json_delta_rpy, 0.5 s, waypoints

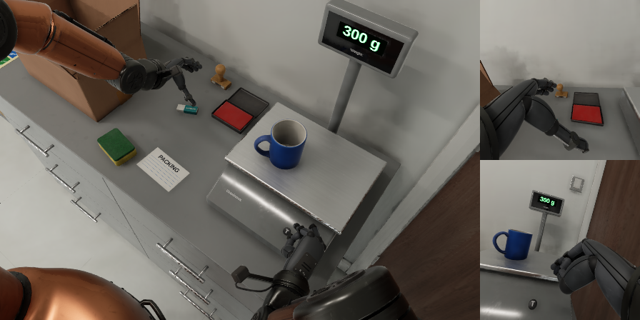R 483 -186 1015, 62 51 -59, 78 -32 54, 0, tips 18 37 68, 15 39 104, 5 36 63, -8 33 56. L 643 212 1031, 36 -49 -79, -82 -57 -2, 81, tips 13 21 98, 18 -99 98, 4 -100 99, -10 -100 96. Camera 174 -274 1705, 44 33 -83, 61 -79 1

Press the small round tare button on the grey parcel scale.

{"right": {"position": {"x": -11.3, "y": 20.3, "z": -44.8}, "rotation": {"roll": -18.7, "pitch": -11.6, "yaw": 10.3}, "thumb": {"thumb_x": 0.4, "thumb_y": 0.5, "thumb_z": 0.7}, "index": {"index_x": -0.7, "index_y": 1.1, "index_z": 1.0}, "middle": {"middle_x": -0.1, "middle_y": -0.3, "middle_z": 0.1}, "ring": {"ring_x": 0.0, "ring_y": -0.3, "ring_z": 0.3}}, "left": {"position": {"x": 12.5, "y": 111.9, "z": -64.7}, "rotation": {"roll": 7.7, "pitch": 6.5, "yaw": -5.5}, "thumb": {"thumb_x": 0.2, "thumb_y": 0.0, "thumb_z": 0.0}, "index": {"index_x": 0.2, "index_y": -0.6, "index_z": -0.2}, "middle": {"middle_x": 0.0, "middle_y": 0.0, "middle_z": -0.1}, "ring": {"ring_x": 0.1, "ring_y": 0.4, "ring_z": 0.2}}}
